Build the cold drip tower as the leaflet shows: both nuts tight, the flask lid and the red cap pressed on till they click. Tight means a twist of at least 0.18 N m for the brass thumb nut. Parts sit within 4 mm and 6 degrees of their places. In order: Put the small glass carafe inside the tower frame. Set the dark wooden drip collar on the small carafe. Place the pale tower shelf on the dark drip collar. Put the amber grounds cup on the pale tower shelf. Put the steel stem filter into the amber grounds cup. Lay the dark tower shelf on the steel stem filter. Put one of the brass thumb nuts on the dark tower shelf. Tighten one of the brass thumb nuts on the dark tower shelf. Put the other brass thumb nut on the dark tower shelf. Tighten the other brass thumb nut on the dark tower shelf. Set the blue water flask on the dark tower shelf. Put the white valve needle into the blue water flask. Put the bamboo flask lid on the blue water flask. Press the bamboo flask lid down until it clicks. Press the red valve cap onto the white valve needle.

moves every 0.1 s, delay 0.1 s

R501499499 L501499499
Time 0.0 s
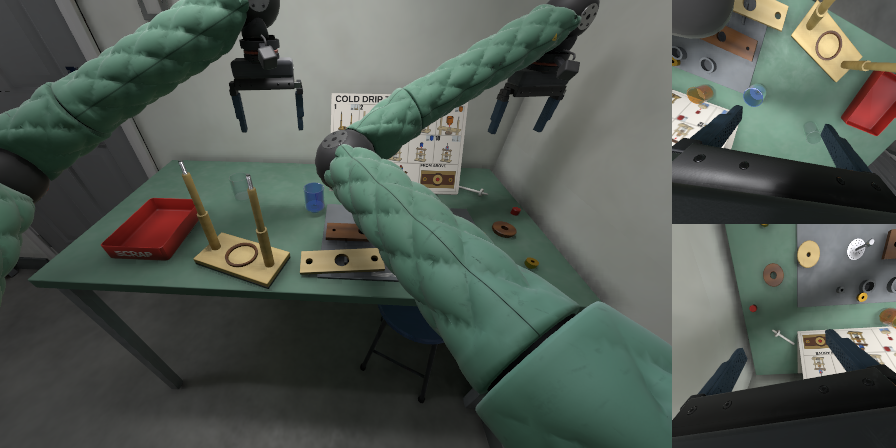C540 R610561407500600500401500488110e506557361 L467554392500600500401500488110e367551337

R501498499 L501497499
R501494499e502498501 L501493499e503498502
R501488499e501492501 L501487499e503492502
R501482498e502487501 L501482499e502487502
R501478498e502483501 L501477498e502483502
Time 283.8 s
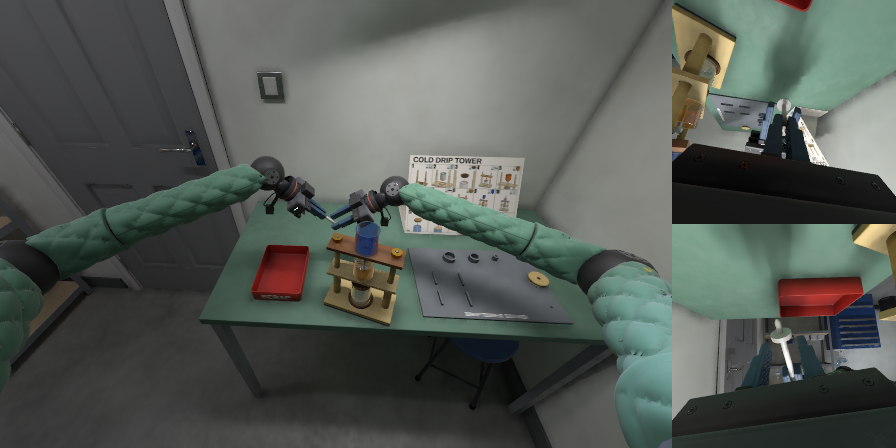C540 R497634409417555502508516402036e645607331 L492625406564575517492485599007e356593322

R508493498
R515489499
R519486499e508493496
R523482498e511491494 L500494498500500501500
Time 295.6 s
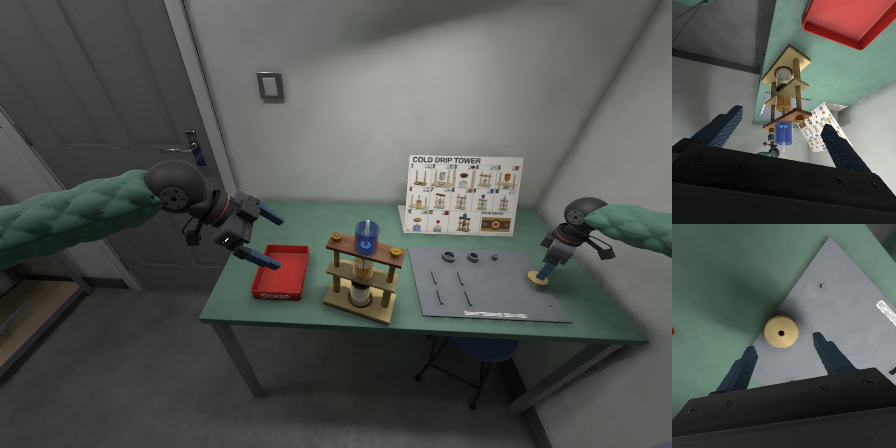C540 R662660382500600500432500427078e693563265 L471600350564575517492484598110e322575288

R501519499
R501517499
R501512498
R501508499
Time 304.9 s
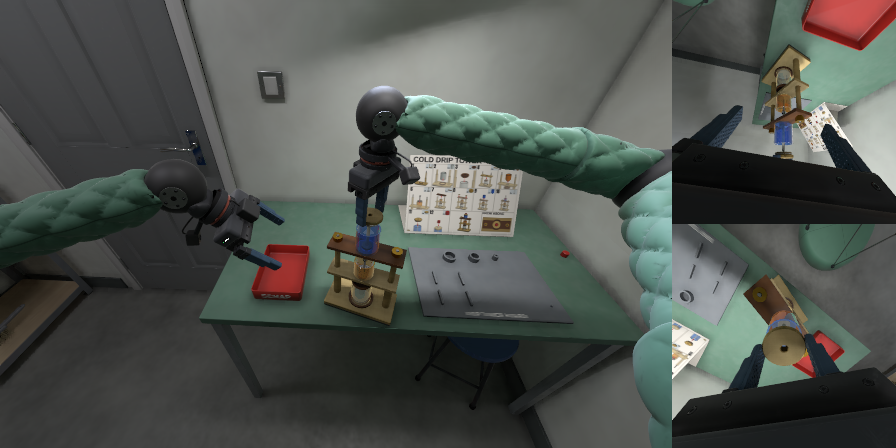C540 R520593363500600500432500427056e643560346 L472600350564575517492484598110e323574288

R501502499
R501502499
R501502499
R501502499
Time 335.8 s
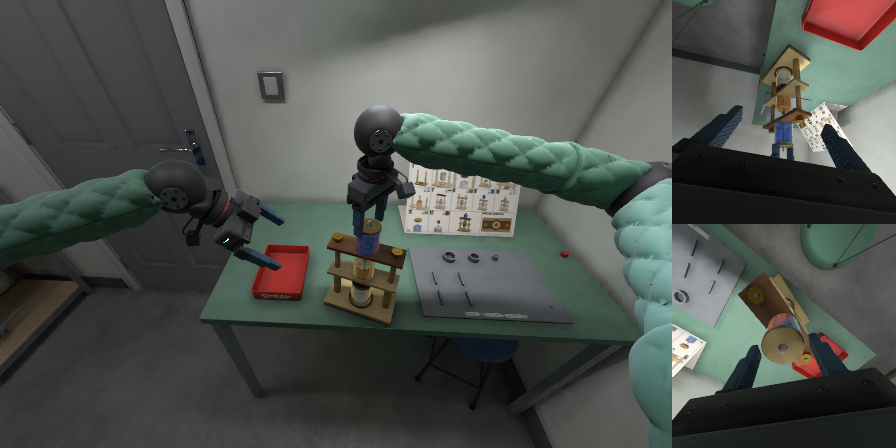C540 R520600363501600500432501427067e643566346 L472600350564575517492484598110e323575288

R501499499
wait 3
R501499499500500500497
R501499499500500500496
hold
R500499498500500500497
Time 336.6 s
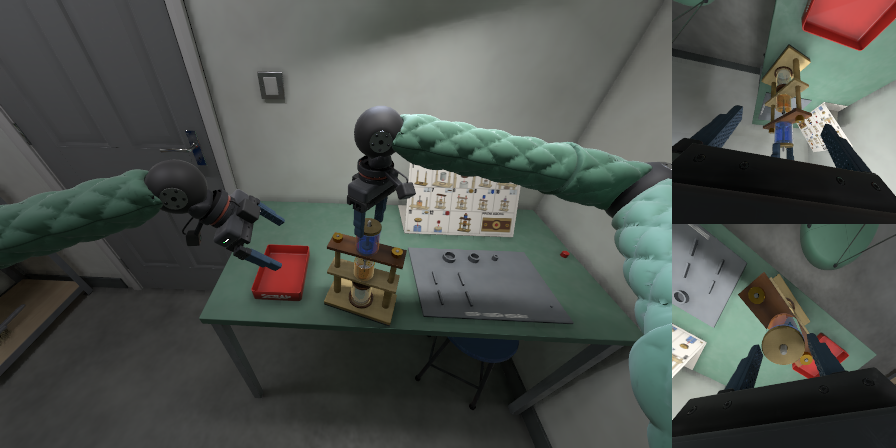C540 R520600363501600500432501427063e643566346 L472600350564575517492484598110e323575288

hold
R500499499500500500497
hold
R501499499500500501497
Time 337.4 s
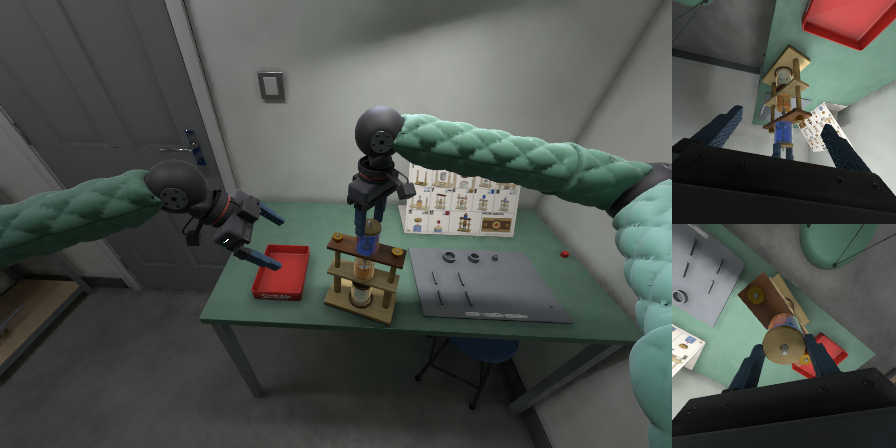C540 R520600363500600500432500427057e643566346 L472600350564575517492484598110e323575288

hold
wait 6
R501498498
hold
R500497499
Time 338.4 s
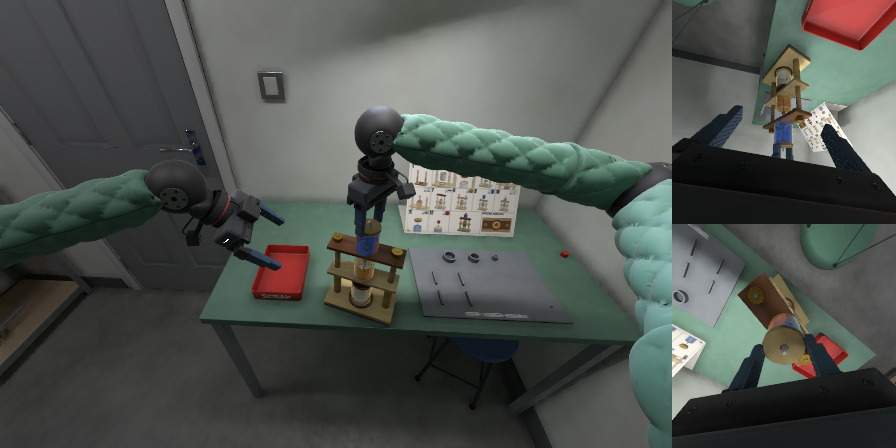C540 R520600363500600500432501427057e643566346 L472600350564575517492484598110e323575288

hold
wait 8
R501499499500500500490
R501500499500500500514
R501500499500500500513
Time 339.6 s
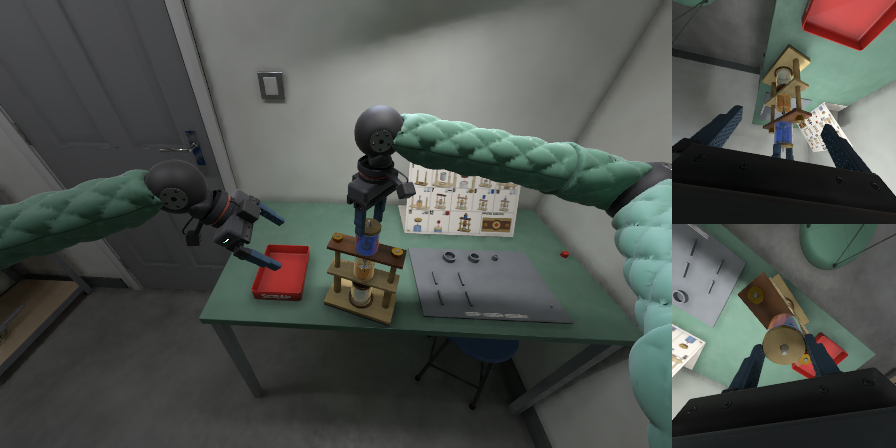C540 R520600363500600500432500427057e643566346 L472600350564575517492484598110e323575288

hold
hold
R500498499
R501493499
R501487499
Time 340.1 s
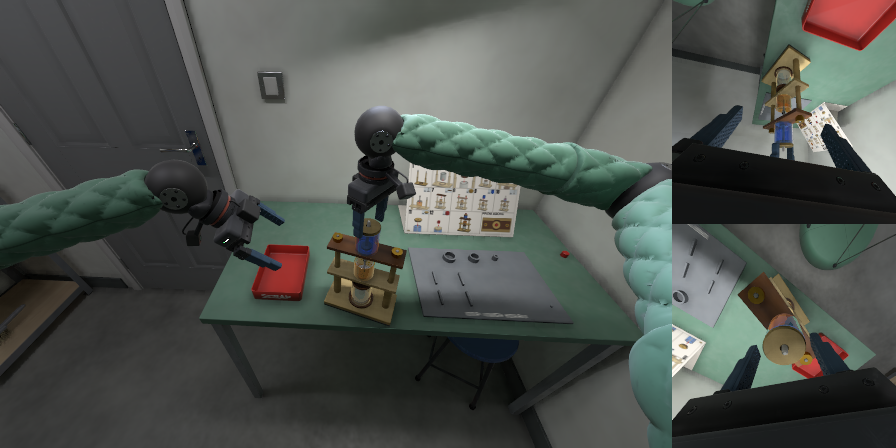C540 R520600363500600500432500427070e643566346 L472600350564575517492484598110e323575288

R501481499
R500478499
R500476498
R500477498
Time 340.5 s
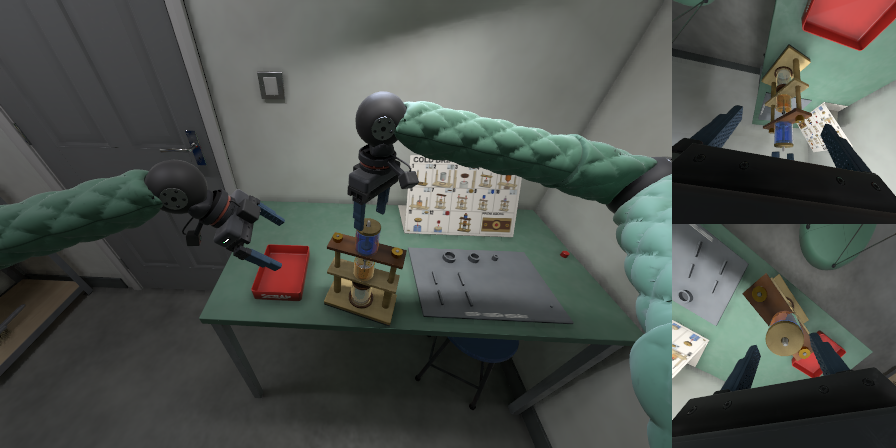C540 R520594364500600500432500427070e642563346 L472600350564575517492484598110e323575288

R500485499
hold
R501499499
hold
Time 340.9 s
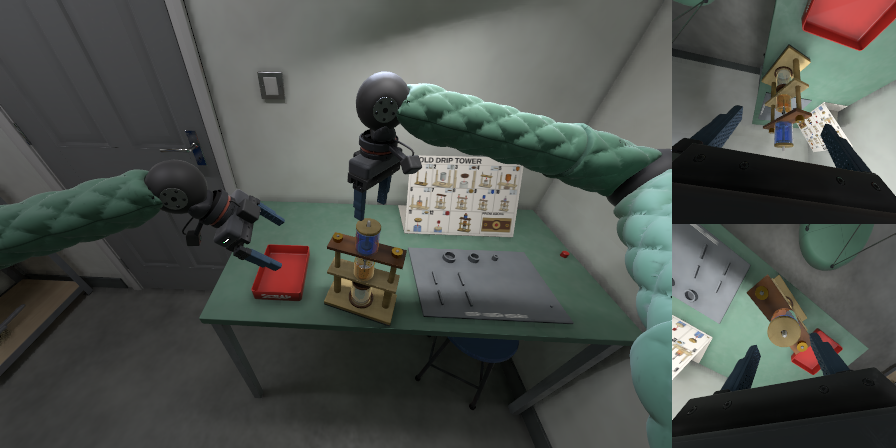C540 R520588364500600500432500427070e642560347 L472600350564575517492484598110e323575288

hold
R504498498500498500500
R507498496500496500496
R513498495500494500500
R518498494500491500492
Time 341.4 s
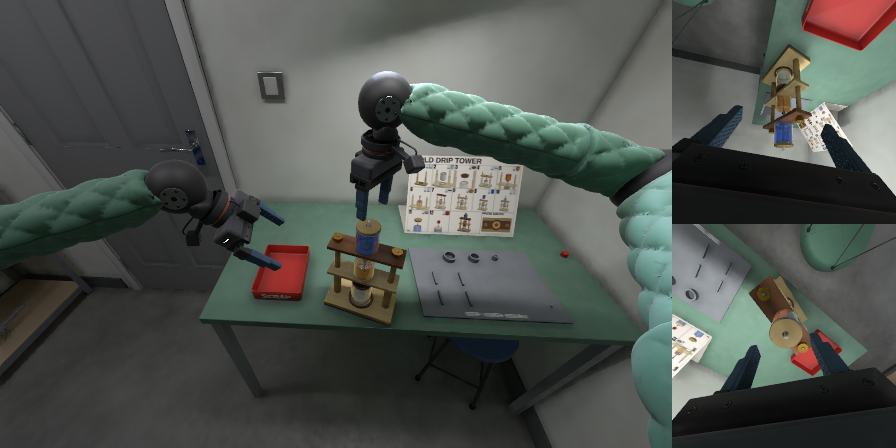C540 R521587363500600500434500425070e643560346 L472600350564575517492484598110e323575288

R524498492500488500500e520501484
R527497491500485500495e523500481
R531497490500484500500
R532498489500483500495
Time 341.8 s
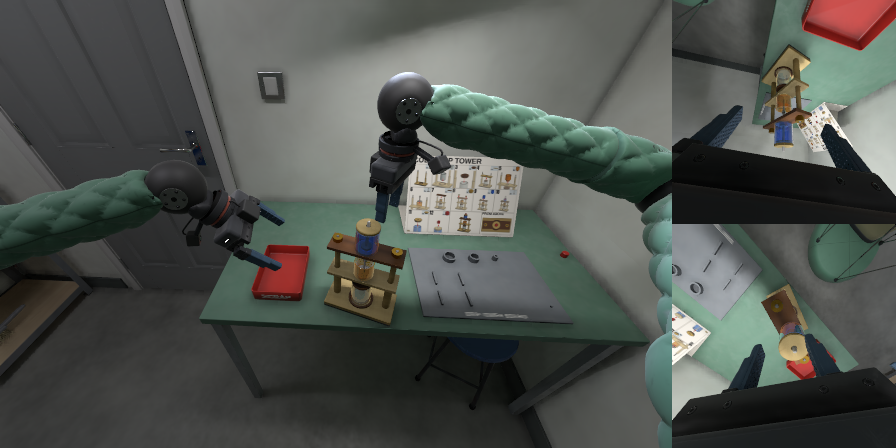C540 R529587361500600500444500417057e651560339 L472600350564575517492484598110e323575288

R534498489500482500500
R535499488500482500500
R539501487500488500500
R543503485500494500500
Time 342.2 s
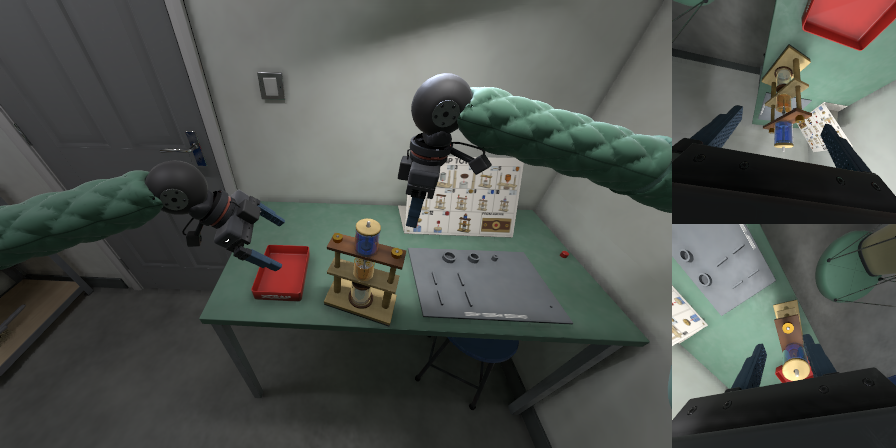C540 R543587356500600500469500405052e663561328 L472600350564575517492484598110e323575288

R545506485
R546509485
R545510486500501500500
R546510486500502499500
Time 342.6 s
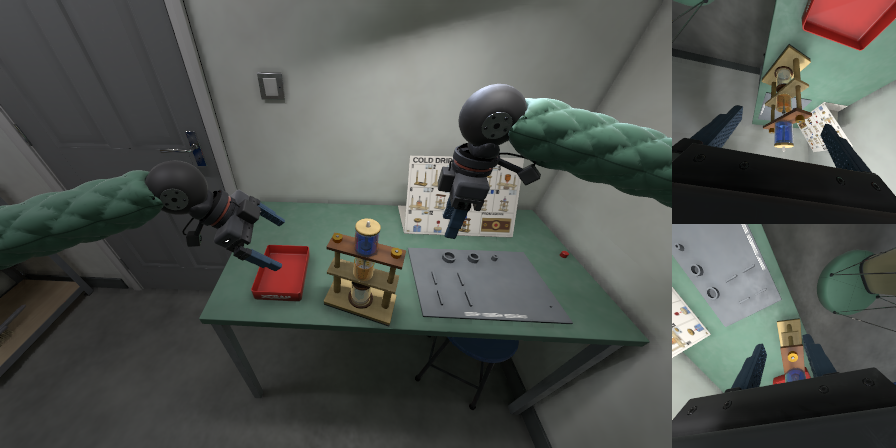C540 R561590351500600500475500403052e677561308 L472600350564575517492484598110e323575288

R547510485500502499500
R547509484500502500500
R547509484500502500500
R546510484
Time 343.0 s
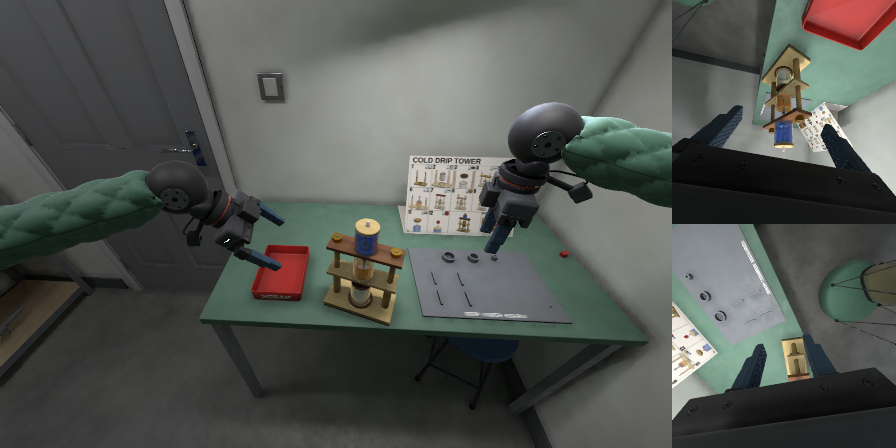C540 R581595345500600500472500404052e689559282 L471600350564575517492484598110e323575289

R545510485500501499500
R545509486500502499500
R545509486500502500500e507492447
R547510485500502500500
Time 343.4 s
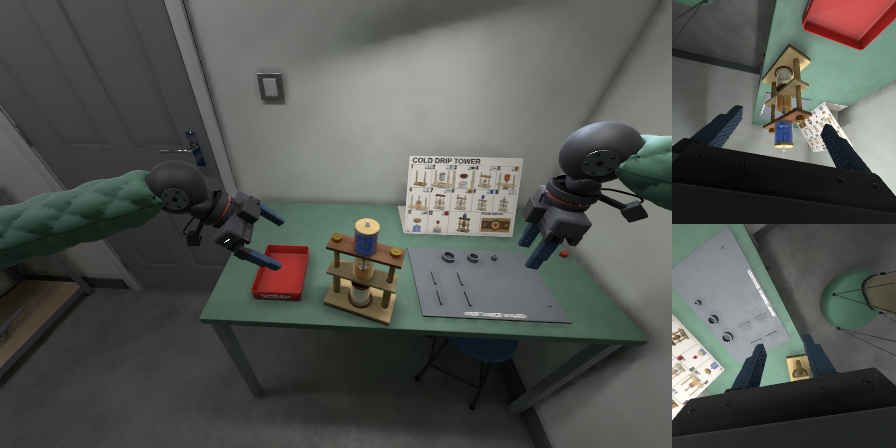C540 R600599340500600500470500405052e695554257 L471600351564575517492484598110e322575289

R547509484
R547508483500501499500
R547509483500502499500
R545509485e496492459
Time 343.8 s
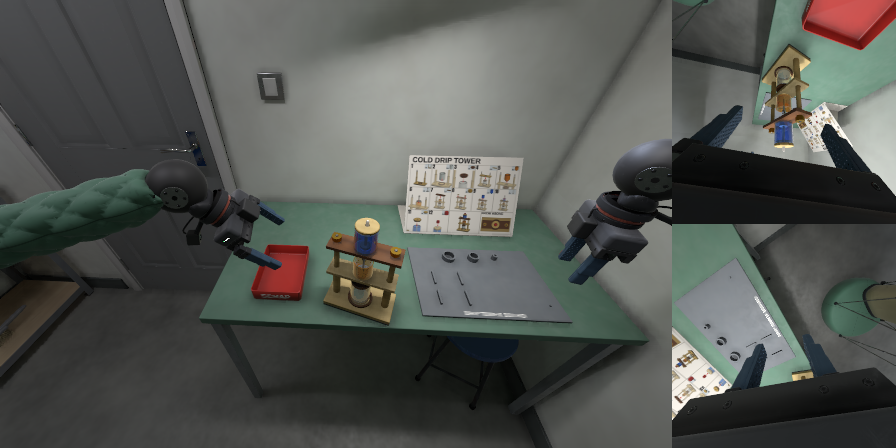C540 R620604334500600500468500405052e696549232 L471600351564575517492484598110e322575289

R546509485500502500500e495493459
R546509485e494494462
R546510484e493492466
R546512484500501499500e493493470
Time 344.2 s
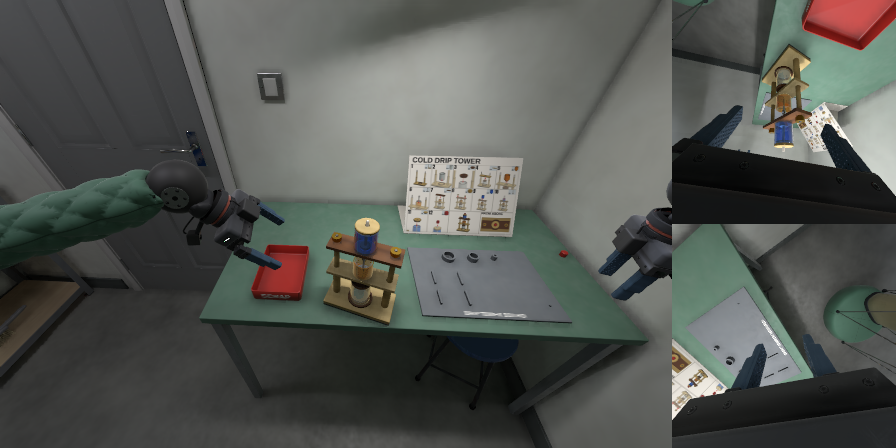C540 R639608328500600500466500406052e693546214 L471600351564575517492484598110e322575289

R544515484500502499500e493493474
R542519486e494496479
R541524487500501500500
R538527489500501500500
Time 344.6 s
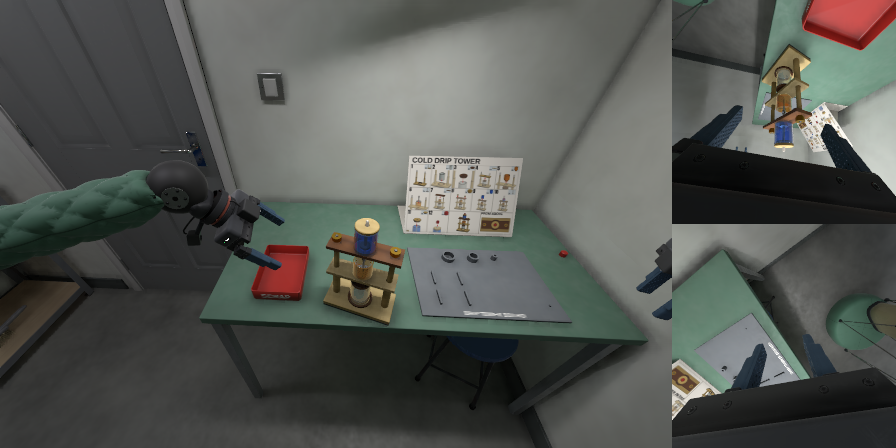C540 R657615323500600500464500407052e690543201 L471600351564575517492484598110e322575290

R536530491
R535531491500501499500e500501498
R536531490
R535530489501502499500
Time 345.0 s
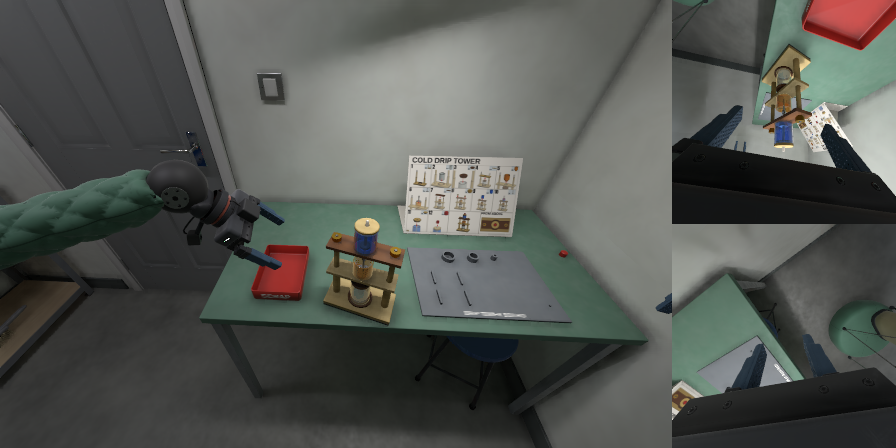C540 R673628319500600500463499407052e688542197 L471600351564575517492484598110e322575290

R532528490
R529525491
R525522492e502504506
R522521492e502506506
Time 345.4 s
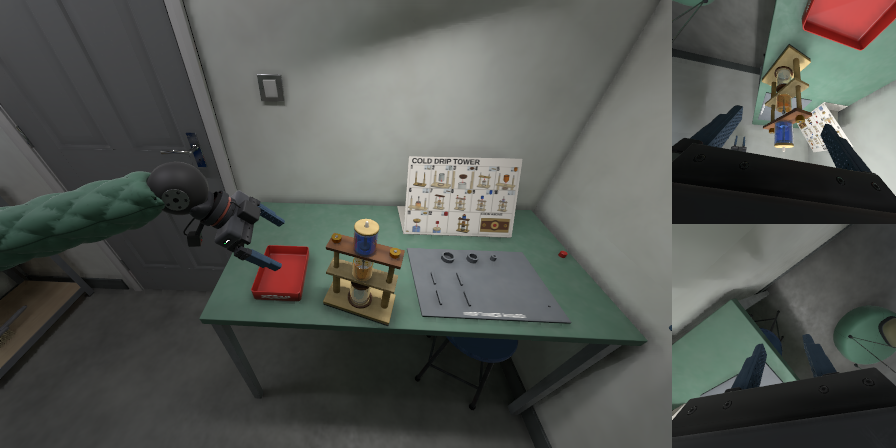C540 R687641315500600500462500408052e688542196 L471601351564575517492484598110e322575289

R518516494500501500500e502505505
R515512495
R510508496
R507505497
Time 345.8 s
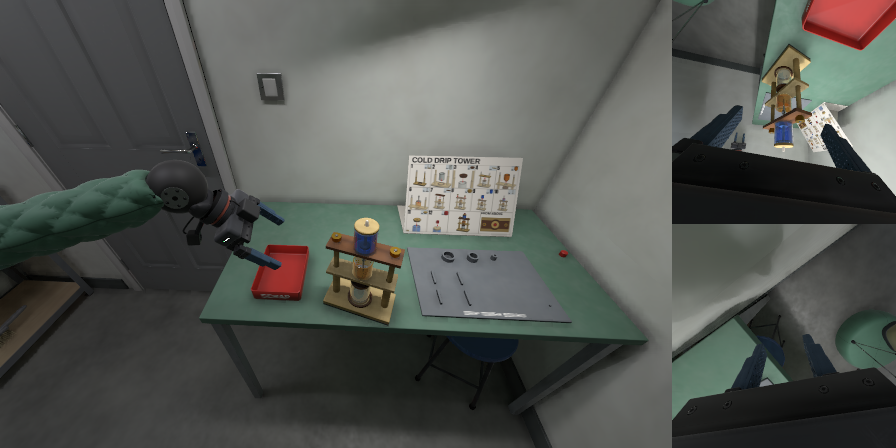C540 R695648313500600500461500408052e688542197 L471600351564575517492484598110e322575289

R505503497
R503502498
hold
hold
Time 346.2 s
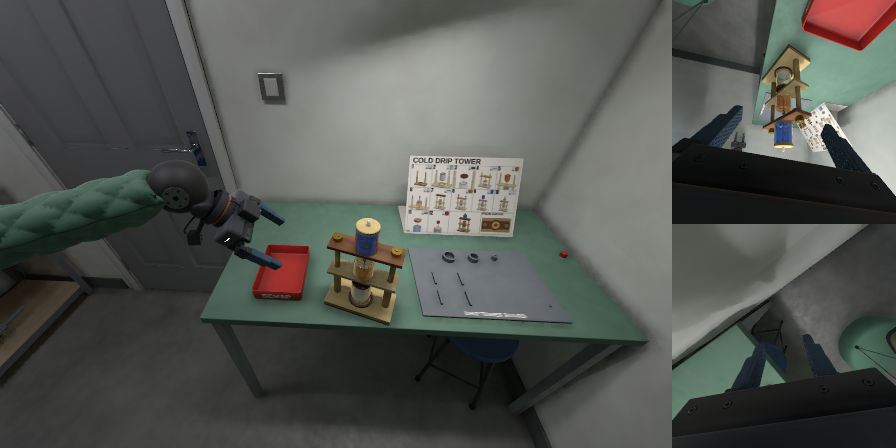C540 R697650313504600499460501408052e689542198 L472600351564575517492484598110e323575290

hold
hold
R491499500
R482499502
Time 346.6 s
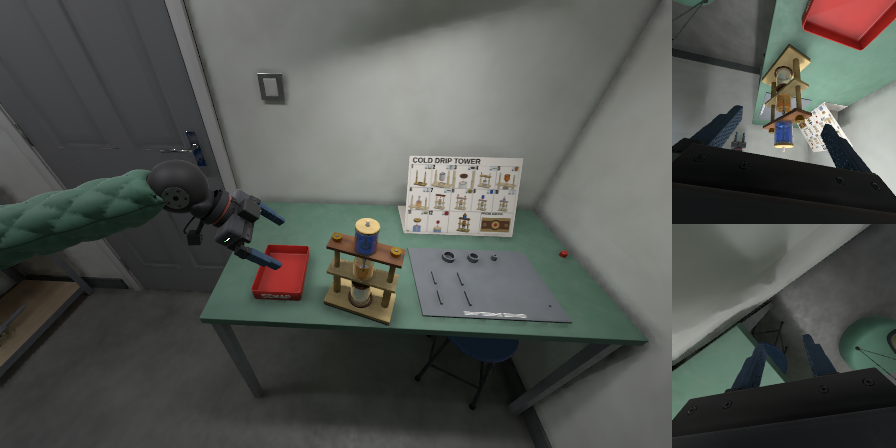C540 R697650313505600499460501408052e689542198 L471600351564575517492484598110e323575290

R474498505
R471496505e502505504
R472496505
R477497504
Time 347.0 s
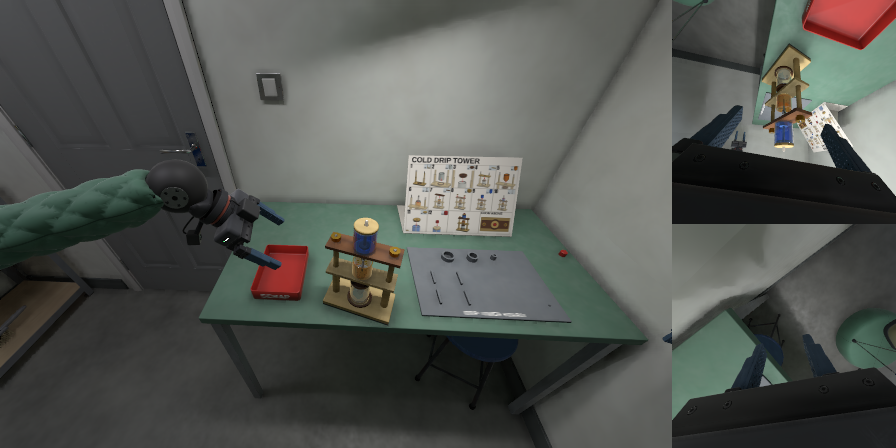C540 R688650314501600500461500408052e688542199 L471600351564575517492484598110e322575290

R487498502
R494499500
hold
hold
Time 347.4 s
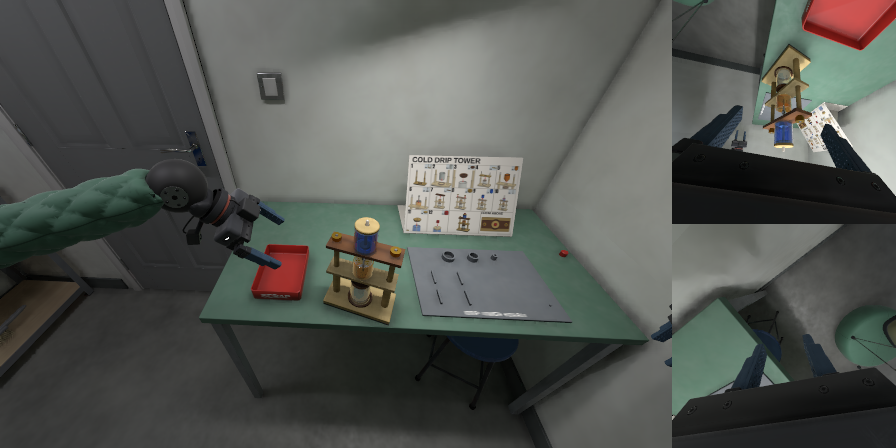C540 R682649316500600500461500408052e689542200 L471600351564575517492484598110e322575290

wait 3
R499498499
R498498499
hold
hold
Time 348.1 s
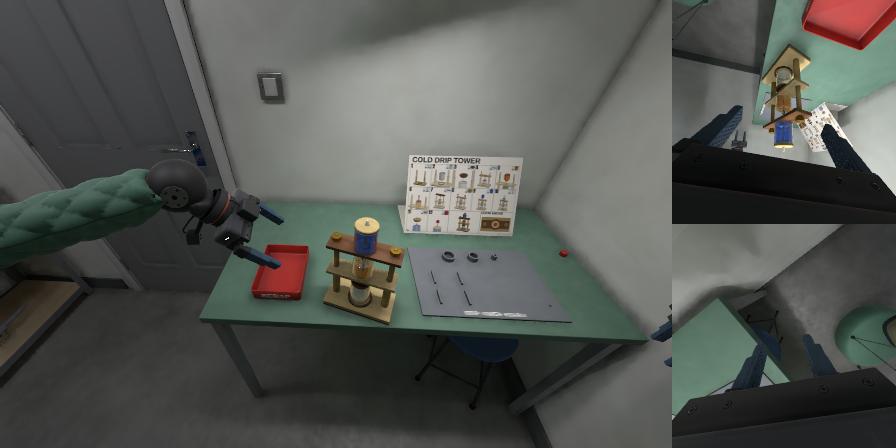C540 R682649316500600500461500408052e689542200 L471600351564575517492484598110e322575290

hold
hold
Re502491509
Re502483512
R499498499e501480514
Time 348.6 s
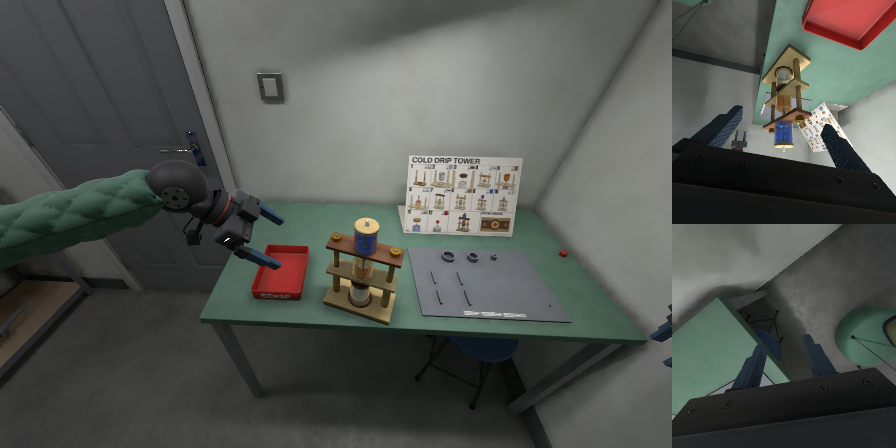C540 R682650316500600500461500408052e689542200 L471600351564575517492484598110e322576290

Re501483513
Re500482513
Re500481514
Re500484514
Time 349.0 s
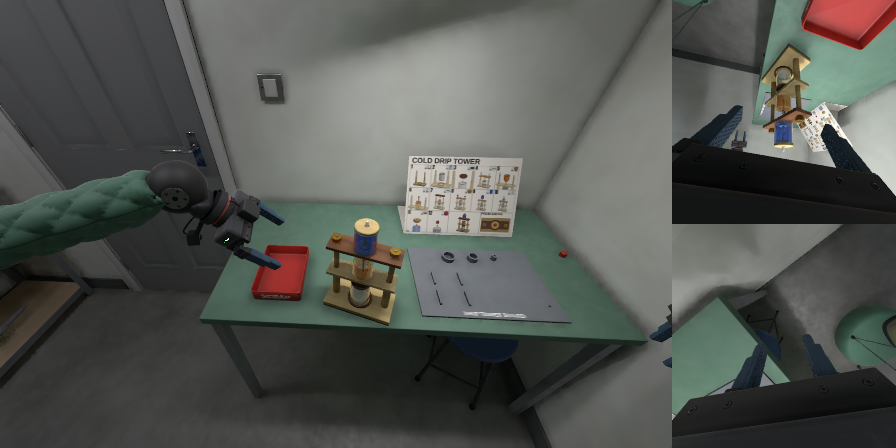C540 R682650316500600500461500408052e689533204 L471600351564575517492484598110e322575289

Re500484513
Re500485514
Re500485515
Re500486515
